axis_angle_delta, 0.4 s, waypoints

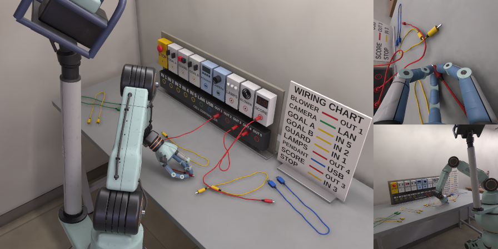R 341 229 13, 43 -66 -61, -33 51 -79, 10, tips 0 -13 145, 13 3 145, -13 3 145. Base. Camera -272 -687 1044, 45 67 -59, 83 -56 -1

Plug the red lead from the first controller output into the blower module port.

position: 0.1 -0.1 0.2; rotation: -0.16 0.98 0.14 0.1; gripper: 0.0; thumb: 0.0 0.5 -0.2; index: -0.9 -0.1 -0.3; middle: 0.9 -0.1 -0.3
